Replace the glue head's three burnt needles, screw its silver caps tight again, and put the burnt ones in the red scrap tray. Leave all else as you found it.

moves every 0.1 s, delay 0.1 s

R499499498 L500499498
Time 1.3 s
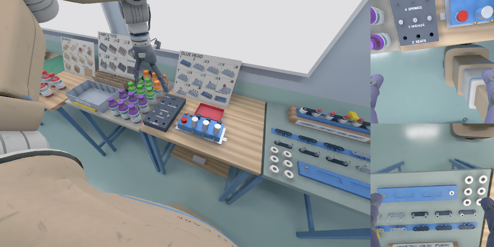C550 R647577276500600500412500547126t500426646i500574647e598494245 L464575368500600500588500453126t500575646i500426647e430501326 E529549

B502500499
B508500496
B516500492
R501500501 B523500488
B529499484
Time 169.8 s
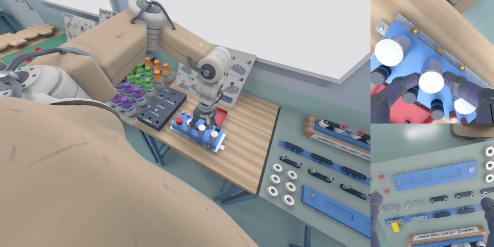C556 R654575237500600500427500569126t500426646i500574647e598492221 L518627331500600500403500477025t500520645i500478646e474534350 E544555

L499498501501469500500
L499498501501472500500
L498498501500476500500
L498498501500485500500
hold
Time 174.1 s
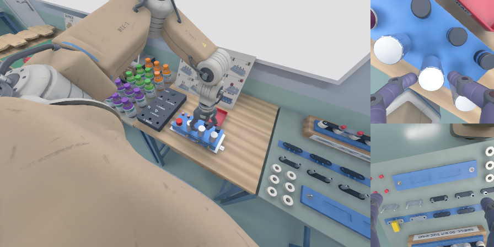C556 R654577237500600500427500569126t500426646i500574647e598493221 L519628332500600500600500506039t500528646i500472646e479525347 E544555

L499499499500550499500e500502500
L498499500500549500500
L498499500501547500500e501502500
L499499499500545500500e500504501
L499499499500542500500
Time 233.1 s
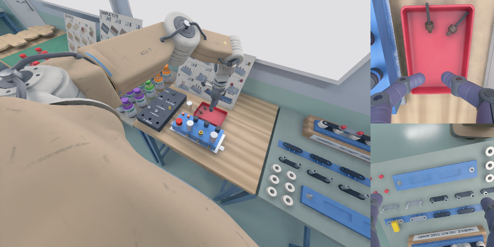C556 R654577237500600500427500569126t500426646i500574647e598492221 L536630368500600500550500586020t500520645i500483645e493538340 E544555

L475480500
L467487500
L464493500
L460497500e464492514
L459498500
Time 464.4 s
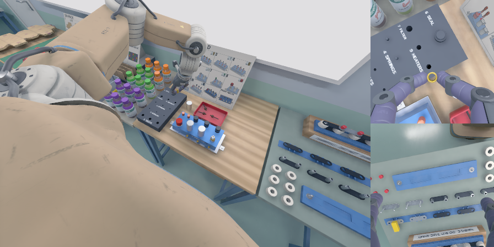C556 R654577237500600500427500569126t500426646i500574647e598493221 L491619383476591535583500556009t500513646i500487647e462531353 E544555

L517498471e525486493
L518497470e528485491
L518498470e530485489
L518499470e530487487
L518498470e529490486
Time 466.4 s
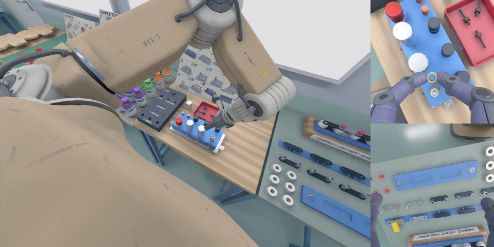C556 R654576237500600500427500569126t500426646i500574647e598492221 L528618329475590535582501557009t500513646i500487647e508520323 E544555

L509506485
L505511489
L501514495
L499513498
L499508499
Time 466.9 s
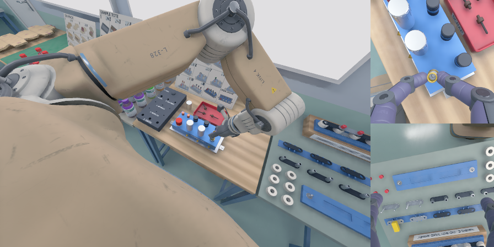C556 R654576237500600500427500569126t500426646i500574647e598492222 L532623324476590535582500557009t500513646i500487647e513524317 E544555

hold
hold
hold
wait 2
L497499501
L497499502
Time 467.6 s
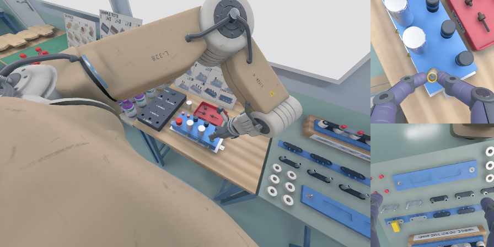C556 R654576237500600500427500569126t500426646i500574647e598492222 L532625323476591535582500557009t500513646i500487647e513526317 E544555

hold
L498499500
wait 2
L498500500
L499501500
L499502501
L498503500
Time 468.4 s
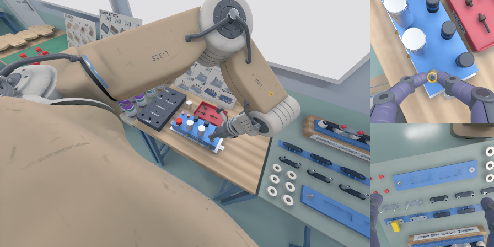C556 R654576237500600500427500569126t500426646i500574647e598492222 L532626324476591535582500557009t500513646i500487647e513526317 E544555

L498503500
L498503500
L498503500
L498503500
L499503500
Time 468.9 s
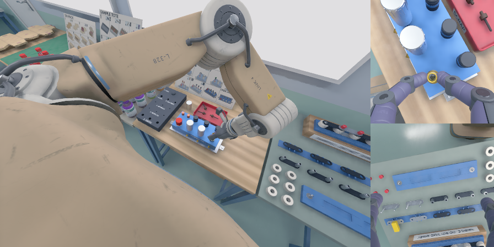C556 R654576237500600500427500569126t500426646i500574647e598492222 L531628324476591535582500557009t500513646i500487647e514528317 E544555

L499502500
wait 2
L498499500
hold
Li500504499
Lt500499500i500501500
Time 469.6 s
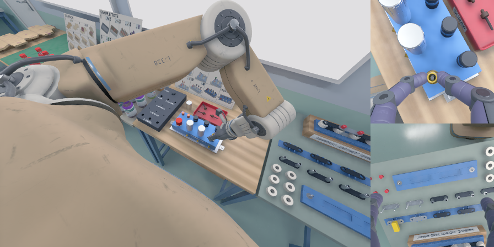C556 R654576237500600500427500569126t500426646i500574647e598492222 L532629324476591535582500557009t500513646i500487647e514529317 E544555

L498498500t500501500i500499500
Lt500503500i500497500
Lt500505500i500495500
Lt500516500i500484500
Lt500516500i500485500
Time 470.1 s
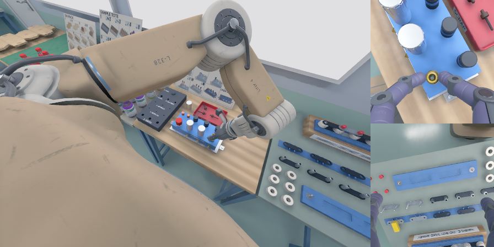C556 R654576237500600500427500569126t500426646i500574647e598492222 L532629324476591535582500557018t500518646i500483647e514529317 E544555

hold
hold
Lt500501500
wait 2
L498498500
L498495500
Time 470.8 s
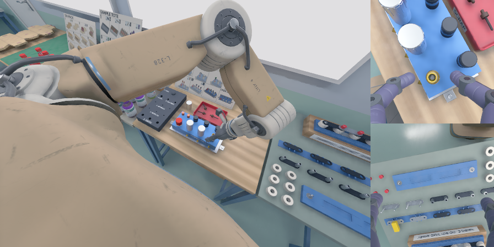C556 R654576237500600500427500569126t500426646i500574647e598492222 L532629324476591535582500557046t500532646i500469647e514529317 E544555

L498492500
L498488500
L498486500
L498490500
hold
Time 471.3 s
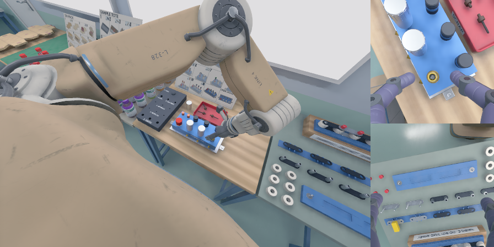C556 R654576237500600500427500569126t500426646i500574647e598492222 L532624324476591535583500556046t500532646i500469647e513526318 E544555

hold
L499495499
L498491499499499500500
L498489501497493498500
L498488503496487496500
L497488506495483495500e489488513
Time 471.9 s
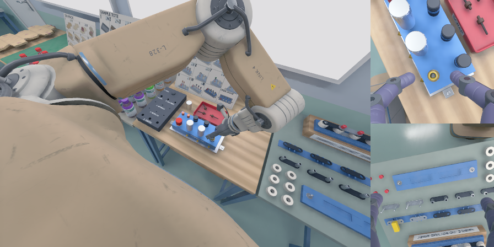C556 R654576237500600500427500569126t500426646i500574647e598492222 L531622324476591533581500559046t500532646i500469647e512524319 E544555

L496489508494483495500e487485513
L494491510494483495500e484489517
L493493512495482494500
L492496514496483494500
L491499516496483493500
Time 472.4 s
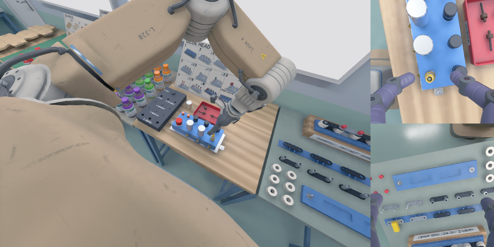C556 R654576237500600500427500569126t500426646i500574647e598492221 L530617328477596517559500581046t500532646i500469647e504518328 E544555

L490500516496483493500
L490499516496483493500
L490498517497483493500
L491498517497483492500
L491498517498483492500
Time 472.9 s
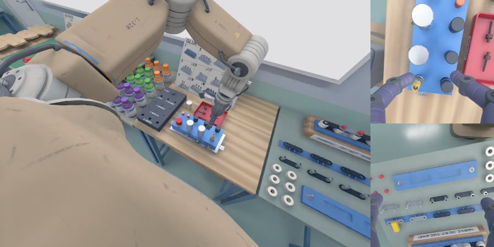C556 R654576237500600500427500569126t500426646i500574647e598492221 L526617336486599505532500595046t500532646i500469647e491519339 E544555

L490498517499482492500
L490499518499482493500
L490499519499483493500
L490499519500483495500
L490498519500481498500
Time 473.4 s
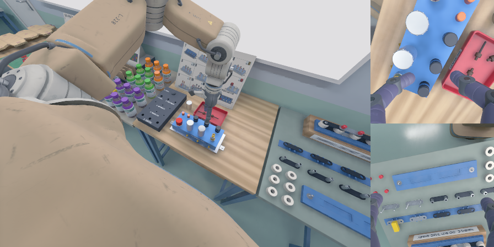C556 R654576237500600500427500569126t500426646i500574647e598492221 L522617345498600500502500600046t500532646i500469647e476521347 E544555

L490498520500481500500
L490499520500481500500
L490500520501481500500
L490499520501480500500
L490499520500481500500
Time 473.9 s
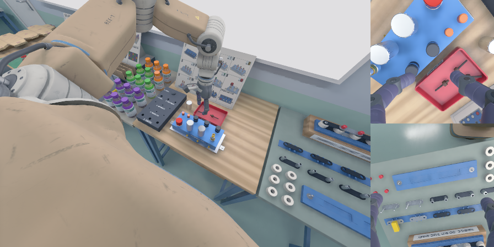C556 R654576237500600500427500569126t500426646i500574647e598492221 L518617355500600500469500595046t500532646i500469647e469523350 E544555

L490499520500481500500
L490499520500481500500
L490499520501481500500
L490499520501480500500
L490498520500481500500
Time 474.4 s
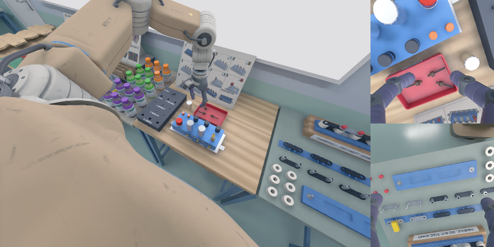C556 R654576237500600500427500569126t500426646i500574647e598492221 L513617366500600500439500579046t500532646i500469647e466525351 E544555

L490498519500481500500
L490498518500481500500
L491499518501481500500
L491501518501480500500
L492504517501481500500
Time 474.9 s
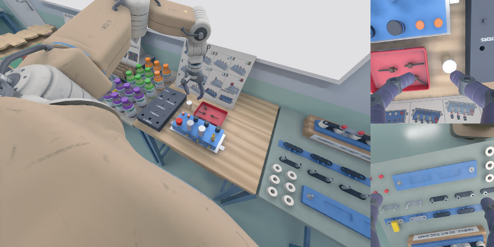C556 R654576237500600500427500569126t500426646i500574647e598492221 L508617376500600500416500554046t500532646i500469647e464527352 E544555

L493507516500481500500
L494510513500481500500
L494512510501481500500
L495514507501481500500
L496516504501481500500
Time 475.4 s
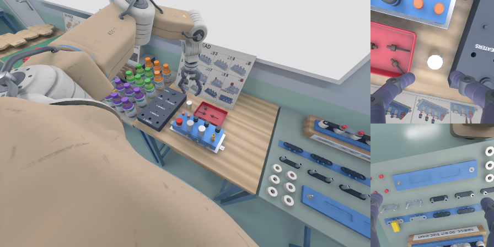C556 R654576237500600500427500569126t500426646i500574647e598492221 L505622384500600500402500522046t500532646i500469647e466532352 E544555

L498517501500481500500
L499516499500481500500
L499515499500481500500
L499515499501480500500
L499514499501481500500
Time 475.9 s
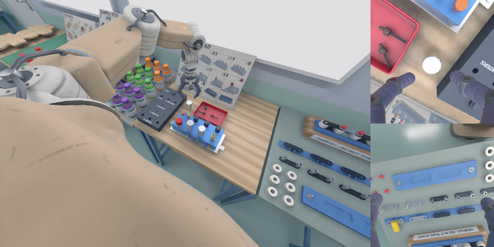C556 R654576237500600500427500569126t500426646i500574647e598492221 L504631386500600499401500488046t500532646i500469647e468539351 E544555

L499513498500481500500
L498512498500481500500
L499510497501482500500
L499506497501488500500
hold
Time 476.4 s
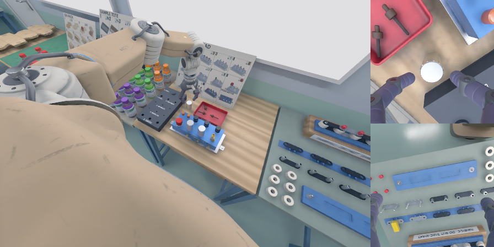C556 R654576237500600500427500569126t500426646i500574647e598492221 L504638386500600500410499456046t500532646i500469647e470545351 E544555

hold
hold
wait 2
L499497497
hold
L499498497
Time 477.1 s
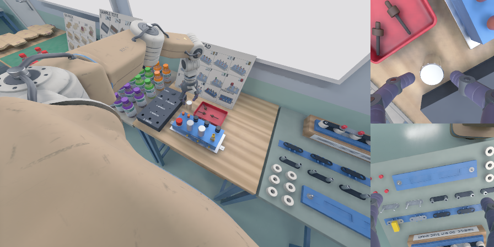C556 R654576237500600500427500569126t500426646i500574647e598492221 L504639386500600500412500452046t500532646i500469647e470546350 E544555

hold
hold
L499502498500492500500
L499507498500486500500
L499509498500489500500
L498507498
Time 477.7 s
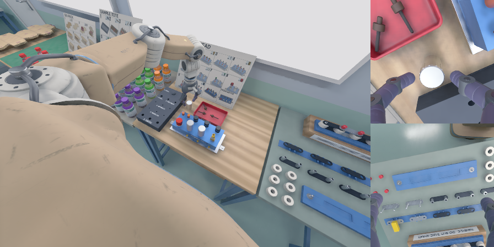C556 R654576237500600500427500569126t500426646i500574647e598492221 L505641385500600500419499442046t500532646i500469647e470547350 E544555

L498503498
hold
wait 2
Lt500495500i500506500
hold
Lt500494500i500506500
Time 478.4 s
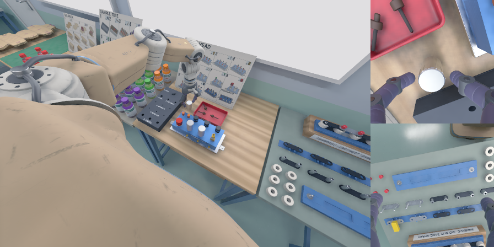C556 R654576237500600500427500569126t500426646i500574647e598492221 L504643386500600500419500441044t500531646i500470647e471549350 E544555

Lt500494500i500506500
Lt500494500i500506500
Lt500494500i500506500
Lt500493498i500512496
Lt500479491i500532485
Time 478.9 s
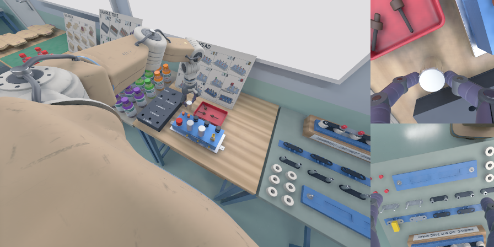C556 R654576237500600500427500569126t500426646i500574647e598492221 L504643386500600500419500441029t500523647i500477648e471549350 E544555

Lt500467482i500547470
Lt500464479i500550465
Lt500464479i500551464
Lt500465480
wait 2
L499497498
L499496498
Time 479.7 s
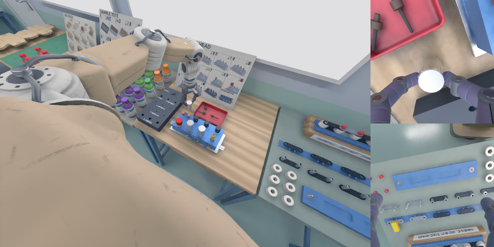C556 R654576237500600500427500569126t500426646i500574647e598492221 L504643386500600500419500441025t500520645i500478647e471549350 E544555

L499494497e502495500
L499492497e501493500
L499490498e502494500
L499490498e503496499
L499487498500499500500e501494499
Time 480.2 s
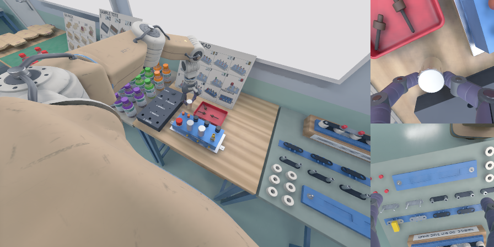C556 R654576237500600500427500569126t500426646i500574647e598492221 L505640385500600500419500441025t500520645i500478647e470546350 E544555

L499482498
L498479498
L498476498
L499474498
L500471498
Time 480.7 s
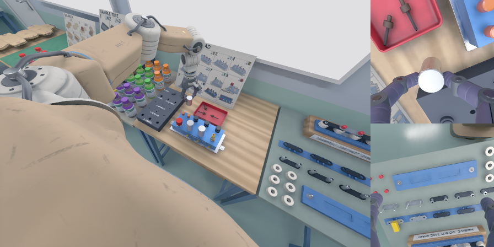C556 R654576237500600500427500569126t500426646i500574647e598492221 L504632386500600500420500440025t500520645i500478647e468541352 E544555

L500469498e503479500
L501468496e503474499
L502468490e500473499
L505469483e498475498
L507477476e499479498
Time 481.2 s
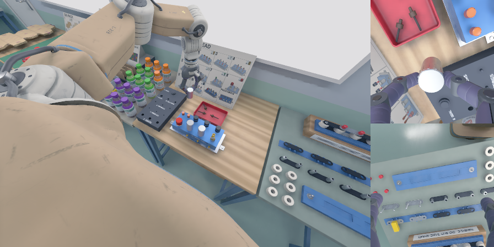C556 R654576237500600500427500569126t500426646i500574647e598492221 L506616384500600500420500440025t500520645i500478647e464528352 E544555

L509485470e500486498
L513490465e503491498
L514496463e506495497
L515497461e509493496
L515497461e511494496
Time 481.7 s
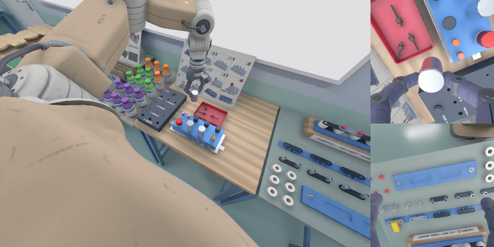C556 R654576237500600500427500569126t500426646i500574647e598492221 L512610368500600501420500440025t500520645i500478647e464521351 E544555

L515497462e514497497
L516498462e516500496
L515499465e516501496
L513499465e516502495
L513497465e518500494
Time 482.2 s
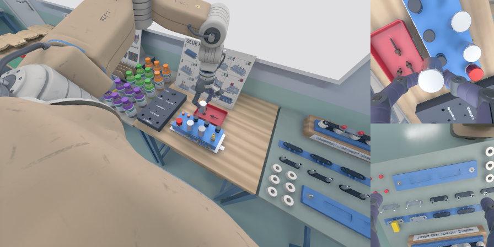C556 R654576237500600500427500569126t500426646i500574647e598492221 L520610352500600500420500440025t500520645i500478647e470521350 E544555

L513498465e520496492
L513498467e521492490
L512499469e520495490
L511499472e518499492
L510499474e517501492
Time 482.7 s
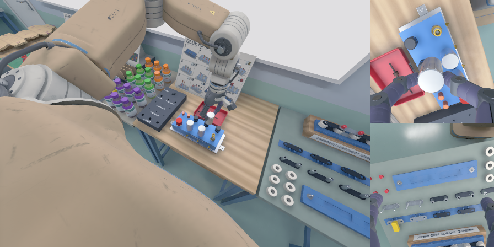C556 R654576237500600500427500569126t500426646i500574647e598492221 L527610335499600500420500440025t500520645i500478647e479518346 E544555

L508502476e516502493
L506505479
L504509486
L501513492
L500509497
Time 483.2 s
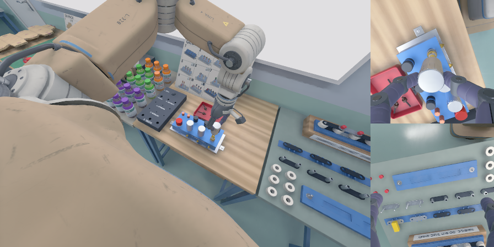C556 R654577237500600500427500569126t500426646i500574647e598493222 L531613324499600500420500440025t500520645i500478647e486520343 E544555

hold
hold
hold
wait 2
L498499501
hold
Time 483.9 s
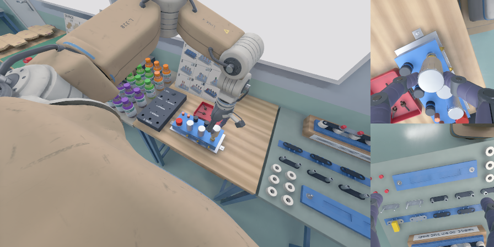C556 R654577237500600500427500569126t500426646i500574647e598492221 L532615323500600500420500440025t500520645i500478647e487522342 E544555

hold
L499499500
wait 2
L499501499
L499504499
L498506499
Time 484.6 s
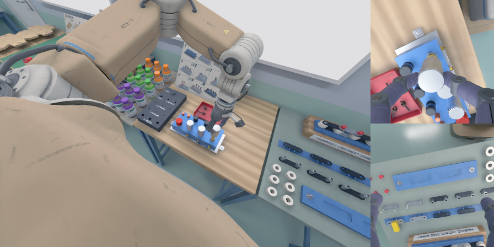C556 R654577237500600500427500569126t500426646i500574647e598492221 L532616324500600500420500440025t500520645i500478647e487523343 E544555

L498507500
L498508500
L498509499
L499508499
L499507499
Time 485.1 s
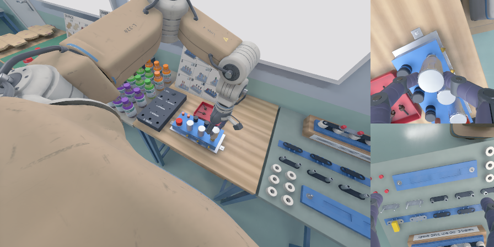C556 R654577237500600500427500569126t500426646i500574647e598493221 L532621324499600500420500440025t500520645i500478647e488526343 E544555

L499506499
L498505499
hold
L498500500
hold
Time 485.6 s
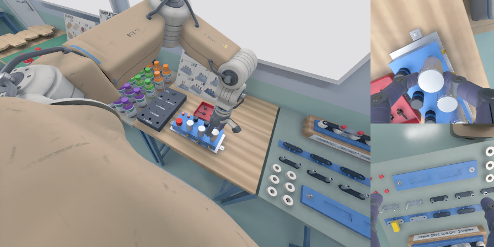C556 R654577237500600500427500569126t500426646i500574647e598492221 L532624324499600500420500440025t500520645i500478647e489528343 E544555

hold
L499499499
L499501499
L499502500
L499503500
L498503500
